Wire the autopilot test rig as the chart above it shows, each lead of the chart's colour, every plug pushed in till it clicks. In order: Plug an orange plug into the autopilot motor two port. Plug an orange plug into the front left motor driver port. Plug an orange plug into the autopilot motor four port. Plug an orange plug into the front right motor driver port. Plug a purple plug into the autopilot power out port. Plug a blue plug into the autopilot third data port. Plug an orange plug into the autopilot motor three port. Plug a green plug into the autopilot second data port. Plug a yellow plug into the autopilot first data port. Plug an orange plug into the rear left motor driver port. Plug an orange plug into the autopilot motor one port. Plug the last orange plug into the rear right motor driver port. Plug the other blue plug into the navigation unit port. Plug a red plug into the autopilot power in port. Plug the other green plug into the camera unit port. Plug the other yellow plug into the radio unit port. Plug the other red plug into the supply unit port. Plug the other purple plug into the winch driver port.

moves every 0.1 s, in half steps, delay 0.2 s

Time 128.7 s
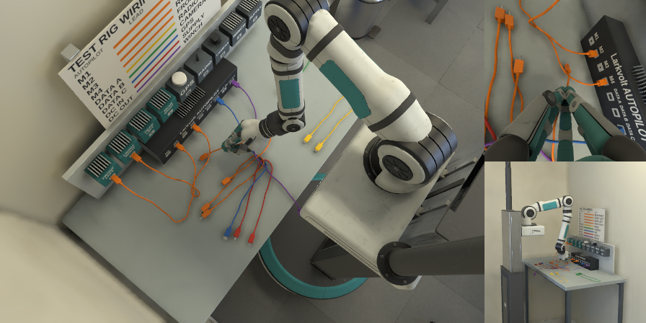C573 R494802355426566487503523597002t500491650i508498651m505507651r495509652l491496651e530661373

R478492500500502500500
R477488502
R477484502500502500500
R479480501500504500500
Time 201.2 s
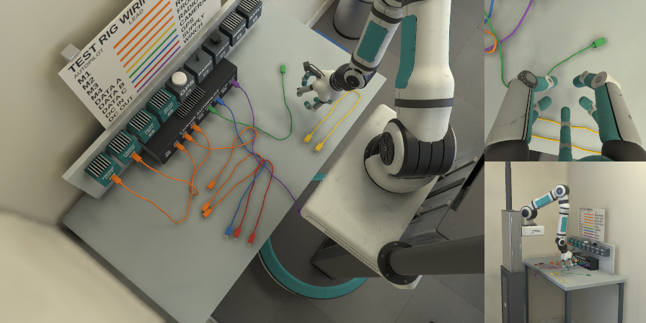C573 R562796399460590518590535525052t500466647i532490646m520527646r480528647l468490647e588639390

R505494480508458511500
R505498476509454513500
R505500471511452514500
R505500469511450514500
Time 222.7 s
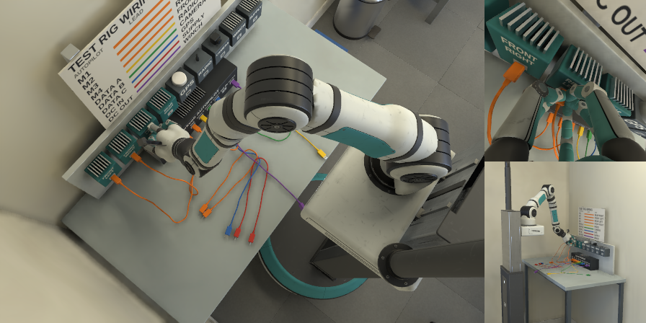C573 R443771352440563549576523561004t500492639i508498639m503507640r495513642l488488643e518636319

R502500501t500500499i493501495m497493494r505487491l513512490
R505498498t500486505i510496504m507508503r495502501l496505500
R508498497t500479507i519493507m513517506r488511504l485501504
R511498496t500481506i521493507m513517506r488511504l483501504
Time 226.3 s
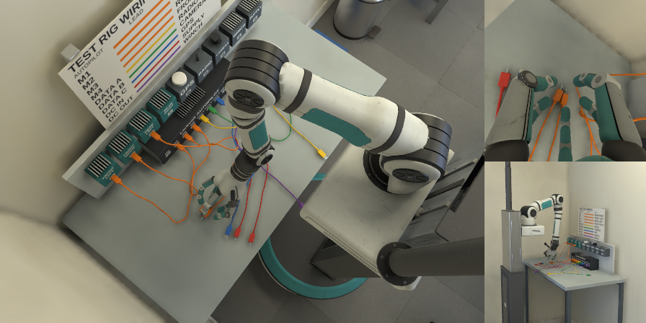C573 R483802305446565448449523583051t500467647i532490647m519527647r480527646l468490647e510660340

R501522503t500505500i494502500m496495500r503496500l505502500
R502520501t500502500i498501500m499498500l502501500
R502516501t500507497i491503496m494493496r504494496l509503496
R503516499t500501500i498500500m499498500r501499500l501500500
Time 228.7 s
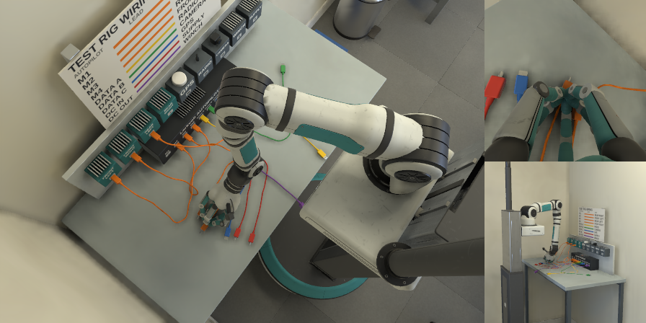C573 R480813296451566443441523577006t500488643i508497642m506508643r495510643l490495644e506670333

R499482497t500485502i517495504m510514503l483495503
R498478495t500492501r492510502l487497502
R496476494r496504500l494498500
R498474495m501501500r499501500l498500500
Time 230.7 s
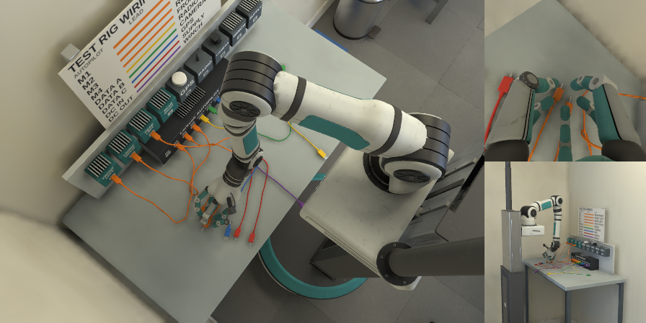C573 R481805298456565438434523571041t500470645i526491645m516523645r484523645l473492645e509663337

R502514501t500498501
R500508496r499502501l498499501
R496504489m501501500
R492502485
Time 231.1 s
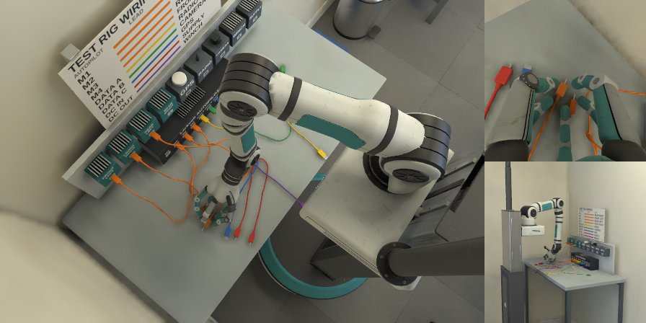C573 R481810299457565438433523570046t500469646i530491646m518525647r481525646l471491646e508667338

R492502485
R494502486
R495502488t500501500i499500500m499499500r501498500l502501500
R496502494t500505500i495501500m497496500r503496500l505502500
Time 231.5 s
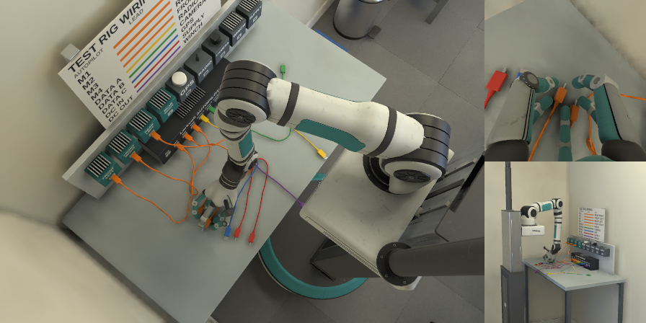C573 R479811296457565438433523570047t500469646i530491646m519526646r482525647l471490647e507668334

Rt500508500i492502500m495493500r504493500l507503500
R503504499t500511500i489503500m494491500r506492500l509504500
R503504499t500505500i495502500m497496500r503496500l505502500
R503502499t500505500i495502500m497496500r499500500l499500500
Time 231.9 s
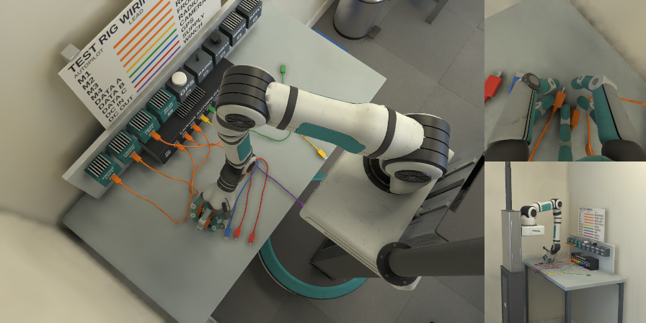C573 R478811294457566438433523570036t500474647i525492647m516521647r485521647l476492647e507669333

R502502501t500501499i497501498m498497498r501495498l503502498
Rt500507496i490503494m493491494r506489494l511505494
Rt500511493i483505489m489486489r510483489l518508489
R503500499t500513492i481506488m488484488r512480487l521510487
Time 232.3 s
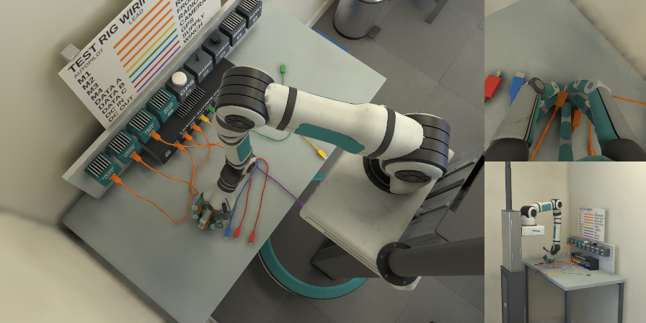C573 R478812294457566438433523570025t500480646i519494646m512516646r489519646l480491646e506669333

Rt500511494i485505490m491487490r509480487l519511487
Rt500506497i492503495m494492495r505484491l514511491
R502496501t500504498i494503497m495493496r504486492l512511492
R502488501t500506496i491503494m494491493r506484489l514513489
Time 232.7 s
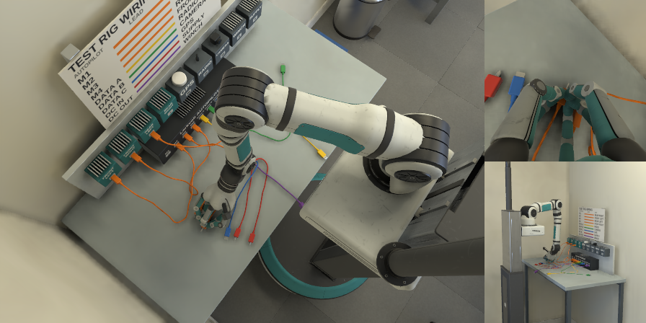C573 R478813294457566438433523570008t500489641i508497639m506508640r496514643l488489643e506670333

R502482501t500509494i488505491m492488490r508481486l518514486
R503480499t500513491i483506486m489484485r511476481l522516481
R504482500i482506485m488484484r511476480l523516480
R502478501
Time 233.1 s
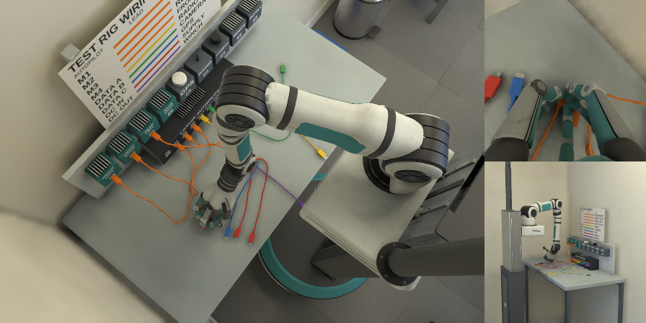C573 R478810294457565438433523570008t500489641i508497639m506508640r496514643l488489643e507667333

R502474501i483506487m488484485
R504472500500498500500
R503474499
R502484501
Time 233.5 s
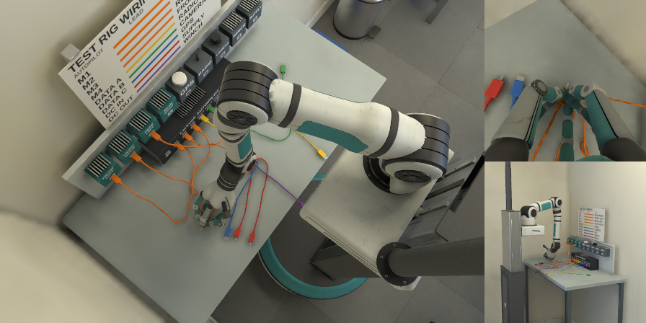C573 R478806294457566438433523570006t500490641i507497639m506508640r497513642l488489643e508662333

hold
hold
hold
R501494494497508501500
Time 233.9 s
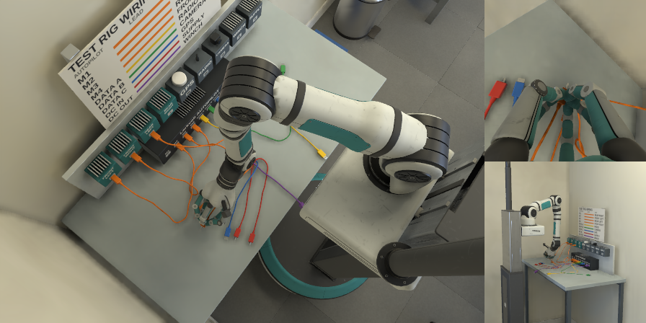C573 R478803294458566437432523570006t500490641i507497639m506508640r497513642l488489643e509660333

R499490488495516502500
R495490484494522504500
R491490482495530506500
R488492483498538508500
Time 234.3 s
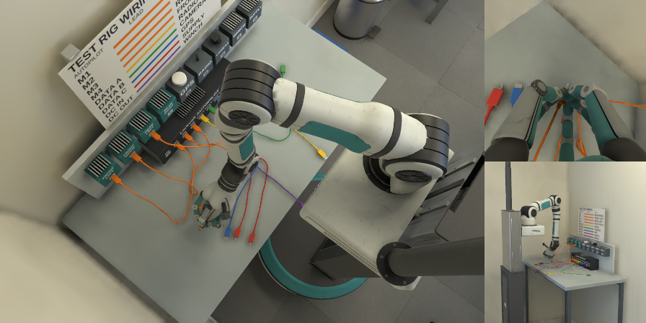C573 R477802292451563440440525576006t500490641i507497639m506508640r497513642l488489643e508660330

R487496489500542509500
R487496491504544511500
R484496492508546511500
R487494489510546512500
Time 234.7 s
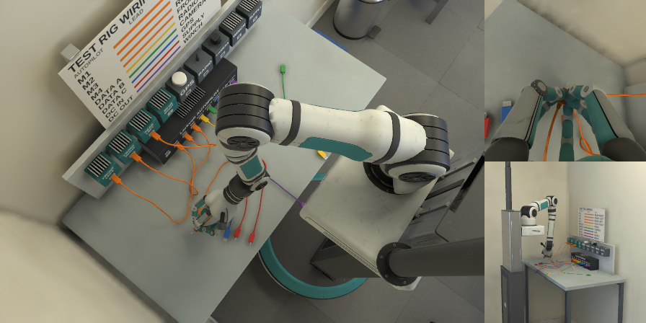C573 R473801290431559458464522591006t500490641i507497639m506508640r497513642l488489643e506662316

R491492487510544512500
R497488487511544514500
R503486490510546516500
R512486499508548515500
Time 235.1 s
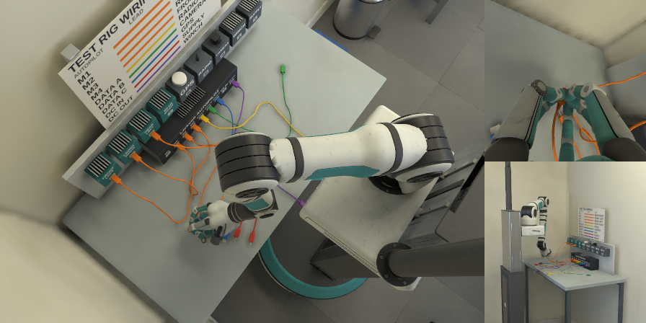C573 R470799288417555488494513599006t500490641i507497639m506508640r497514642l488489643e508664293

R521486513507548517500
R533486532508550520500
R542486550510554521500
R551488564509556518500
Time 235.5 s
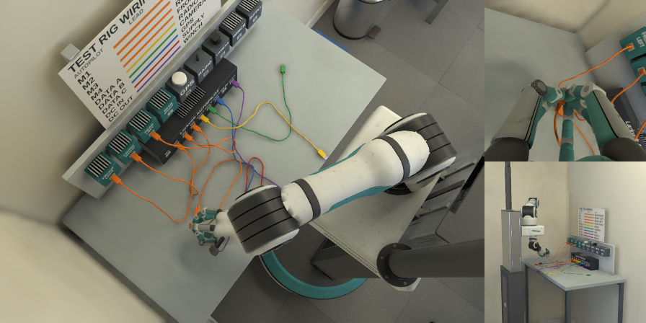C573 R474796292413544522528509596006t500490641i507497639m506508640r497513642l488489643e515668272

R557490573506556514500
R557496582499556511500
R546502586490552506500
R510510574472534497500
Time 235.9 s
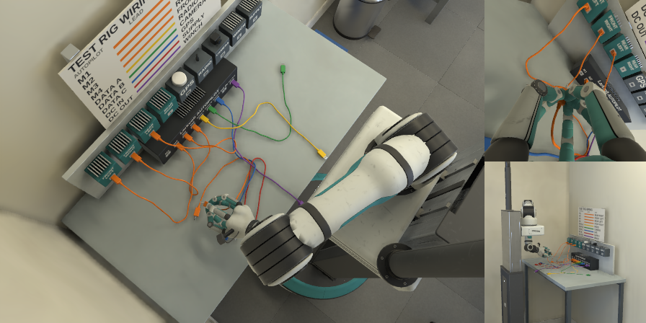C573 R486794309425534557563511577006t500490641i507497639m506508640r497513642l488489643e519672264

R471520557457514487500
R441528555461500485500
R424532558472494488500
R417528563485496495500
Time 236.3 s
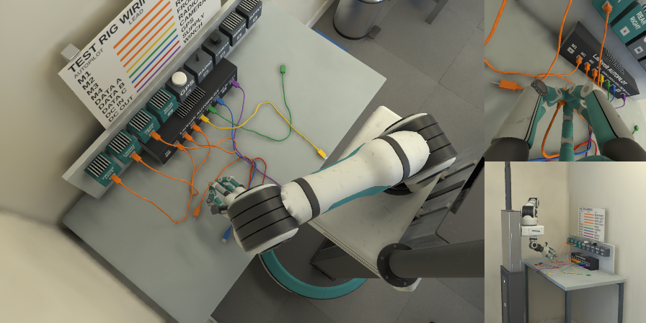C573 R481799323436553556575523563006t500490641i507497639m506508640r497513642l488489643e511665284

R417522563
R427514557
R440508548t500513491i482506486m487483484r511475480l524517480
R455502536
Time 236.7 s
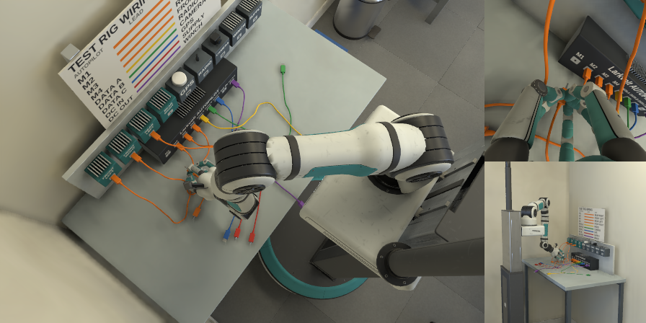C573 R463805336437558552574525562006t500490641i507497639m506508640r497513642l488489643e505667304

R470498525
R485498512
R497498505m487482484
hold
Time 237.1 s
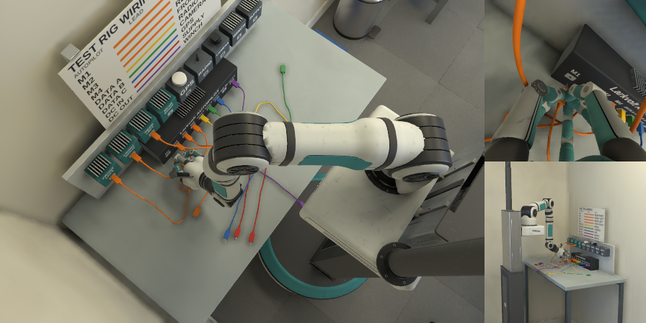C573 R455805342437558552574525562006t500490641i507498639m506508640r497513642l488489643e505668310

hold
R501496503
R498498504501500503500
R496498504
R496498504
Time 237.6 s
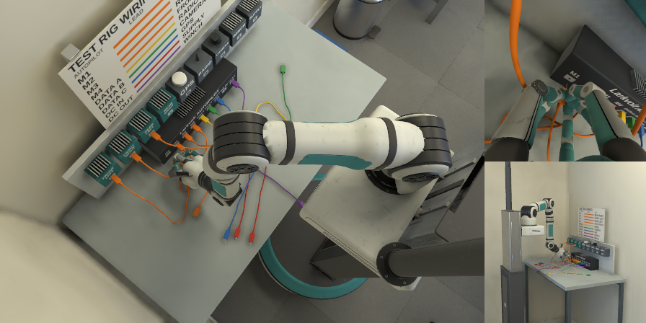C573 R455805343437558552574525562006t500490641i507497639m506507640r497513642l488489643e505668311

R495498506
R494498508
R491498509
R491498509
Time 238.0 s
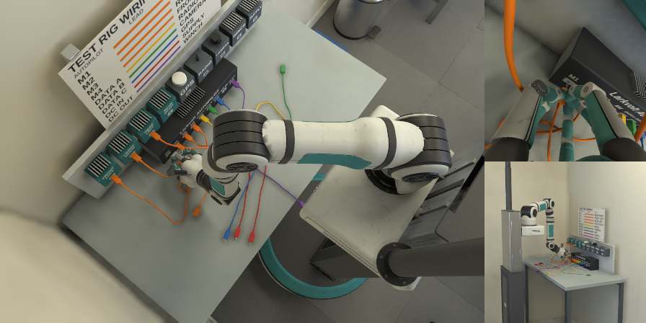C573 R453805344436557552574526562006t500490641i507497639m506507640r497513643l488489643e505668312

R495496506t500513491
hold
hold
R488496510499500497500
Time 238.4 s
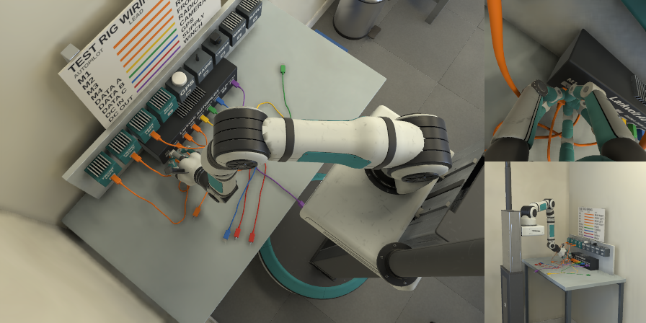C573 R452805345436557552574525563006t500490641i507498639m505508640r497513643l488489643e505668313

R481494515496500496500r512475480
R481494515494500495500
R481494515
R482494513
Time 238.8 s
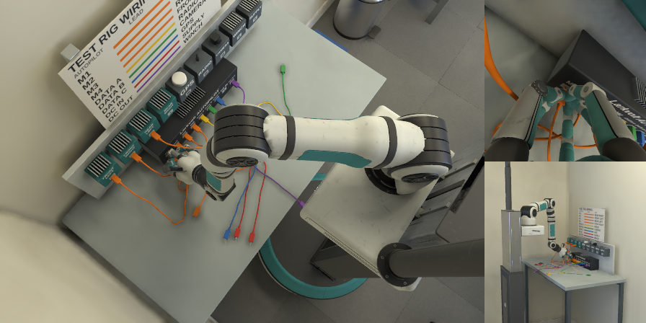C573 R451805346438560550574524562006t500490641i507498639m505508640r497513643l488489643e505666315

R489496508500500500500l525517480
Ri482506486
hold
R491496509m488482484r513476480l525516480
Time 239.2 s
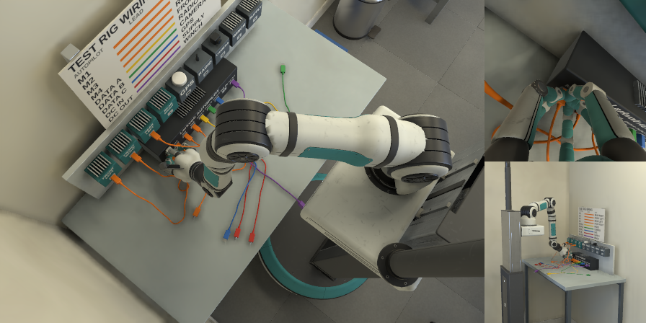C573 R450805347439562549575524562006t500490641i507498639m505508640r496514643l488489643e505665316

R496496504t500506496i491503493m493489491r508483488l517513487
R503496499t500491503i508498503m504504502r497499499l499506499
R505496498t500481506i520493507m511515506r489510503l486501503
R507498499t500482505i521494507m512516506r487512504l483501504
R512498495i519495506r486512504l482502504
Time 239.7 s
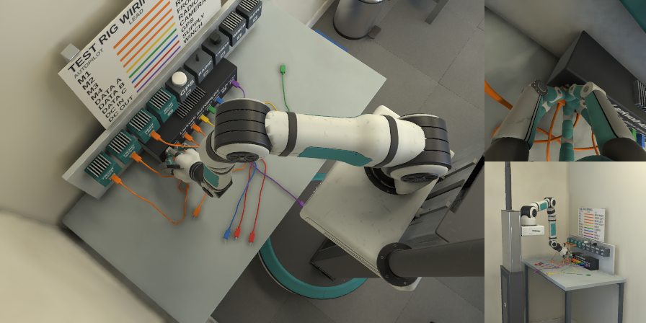C573 R450805346439562550575524562011t500486642i510496640m507509641r496515643l487489643e505665315

R511496492t500495501i518495505m505507502r491506502l486501502
R513496491i515496504l495501501
R519496489t500498500i513496503m501502500r496501500l500500499
R526494484i509497502r498501500
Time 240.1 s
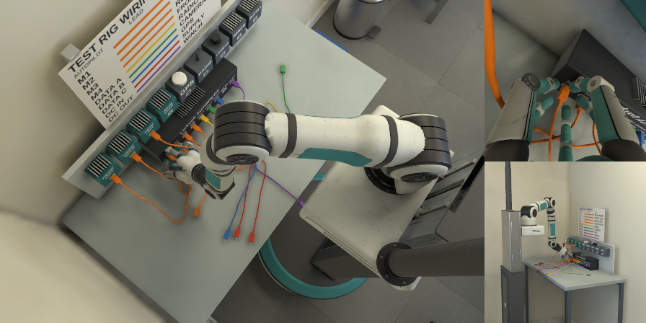C573 R452805345439561550575524562044t500470646i526492646m517523646r482526647l468491647e505665314

R531490478t500499500i499500500l502500499
R539490472i495501499
R546494467t500497500i496501498m502503500r499502500l498499500
R557492457i499500499r500501500
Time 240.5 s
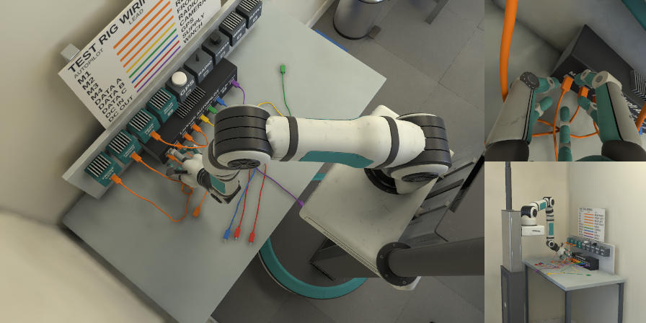C573 R457803341439562550575524562047t500469646i535489648m518525646r480526647l470491646e506663310

R569486447
R582476438r501500500
R585466438500496500500
R566460453502478496500
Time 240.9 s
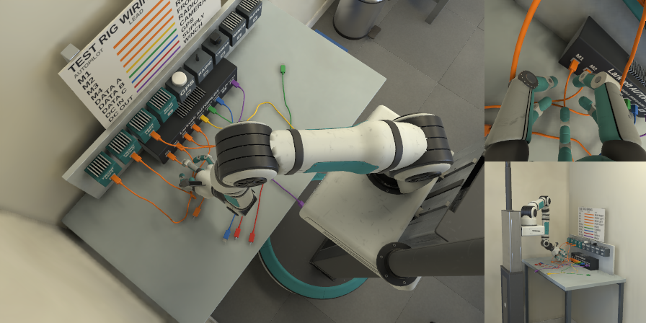C573 R471801330439562549575524562052t500466646i532489647m520527646r479527647l468490646e508660297

R540460469504458493500
R523470476502448492500
R513480475499444493500
R507488468495444493500
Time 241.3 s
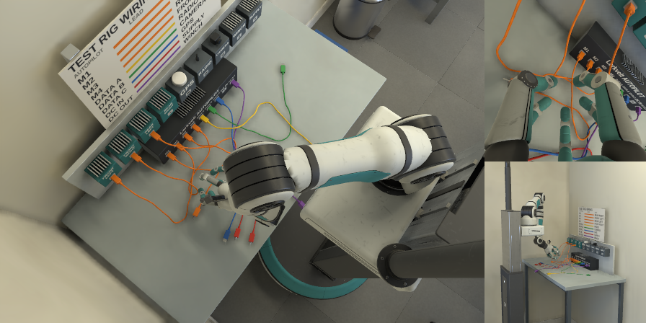C573 R483793320432563536560521577052t500466646i532489647m520527646r480527647l468490646e511652295

R504494462492446494500
R497500461492444494500
R490504462495444493500
R488508467496444494500
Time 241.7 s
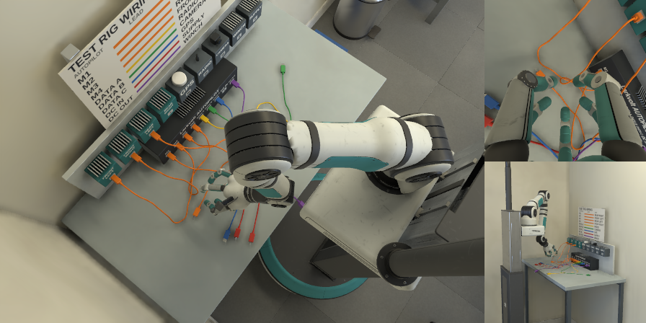C573 R484791311427568505526521594052t500466646i532489647m520528646r480527647l468490646e511649309

R486512470496442496500
R489514477496442498500
R492512485496444500500
R490508493494446504500
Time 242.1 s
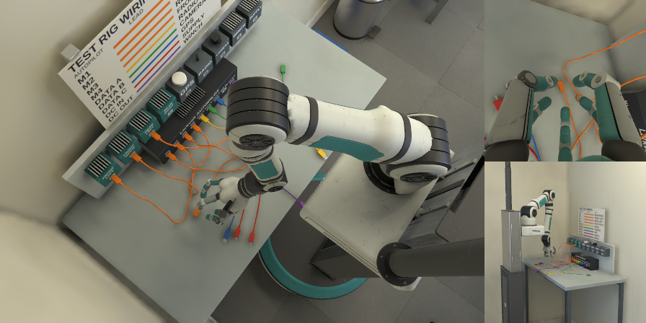C573 R481794302434571473486524596052t500466646i532489647m520528646r480527647l468490646e511649322

R489506504493448505500
R487504516495452506500
R487502527496456507500
R489506530499462506500
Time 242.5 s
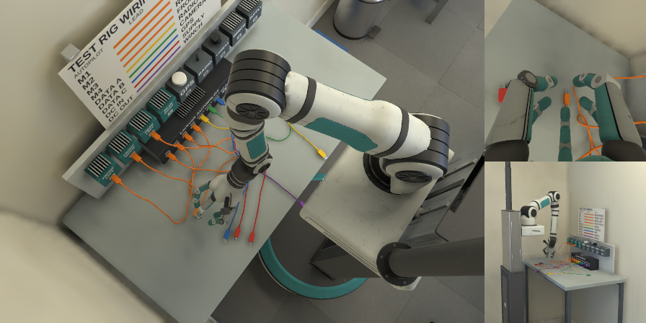C573 R479796300448567447449526582052t500466646i532489647m520528646r480527647l468490646e512652335

R493510528500468504500
R495514520501478503500
R496518512502486501500
R498510504
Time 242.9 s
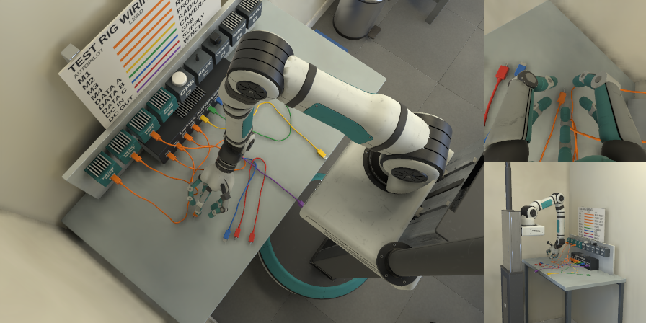C573 R477798306462565434428524566052t500466646i532489647m520528646r480527647l468490646e513656343

hold
R502498501
hold
R500500500
R493506496
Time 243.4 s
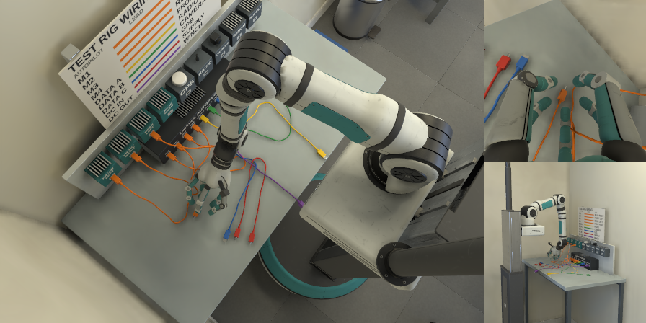C573 R477800306465565433426524563052t500466646i532489647m520528646r480527647l468490646e512658344

R484514492500504500500
R477524488500506500500
R478530487500506500500
R480530490502506501500
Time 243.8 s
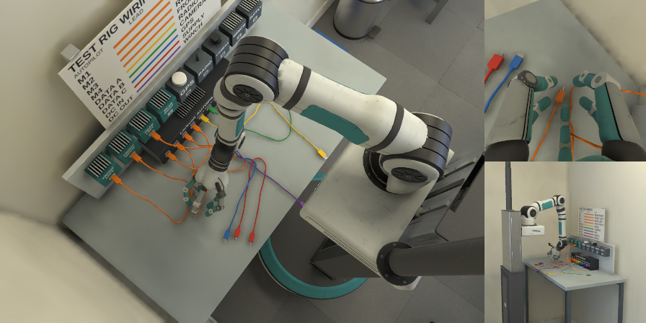C573 R473803305463565434427524564052t500466646i532489647m520528646r480527647l468490646e511662342

R487526494
R496520498499502502500
R502514501t500501500i498501500m499499500r501498500l501500500
R502508501t500505500i495502500m497496500r503496500l505501500
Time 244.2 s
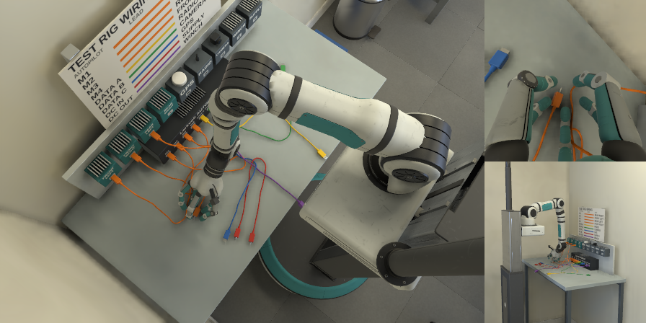C573 R469810303461565435429524566052t500466646i532489647m520528646r480527647l468490646e508668340

R503506499t500508500i492503500m495493500r505493500l507502500
R503506499t500511500i490503500m494491500r506492500l509504500
R503506499t500511500i489503500m493491500r505491500l510504501
R502504501t500506497i491503496m495493496r505492496l507503497
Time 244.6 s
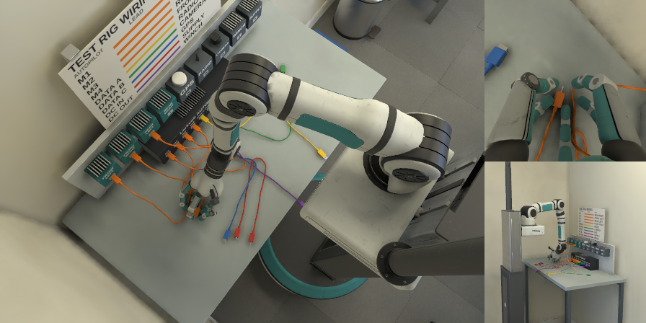C573 R469811303461565435429523566037t500473647i526492647m516522647r485522647l475491646e508670340

R502502501t500515492i478507488m487482488r512481488l520508489
Rt500522486i470510478m482475479r518472478l530512478
R503500499t500520488i473509481m484477482r516473479l528514479
Rt500514492i481507486m488483486r512475481
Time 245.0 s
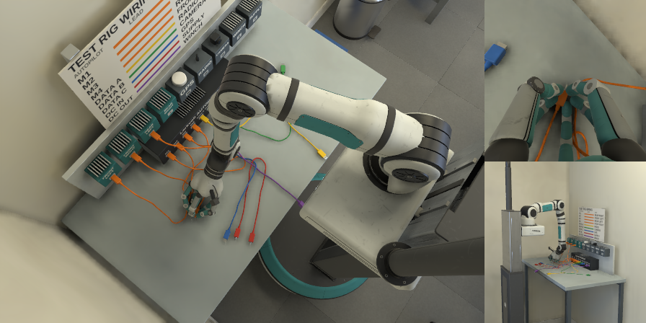C573 R469812303461565435429523566008t500488641i508497639m506508639r496514642l487489642e508671340

Rt500509496i487505492m491488491r508480487l518515487
Ri488504492m491488491r508481487l517514487
R504496502t500507496i489504493m492489492r507481488l516514489
R504488502t500506497i491503494m493491494r506483490l514513491
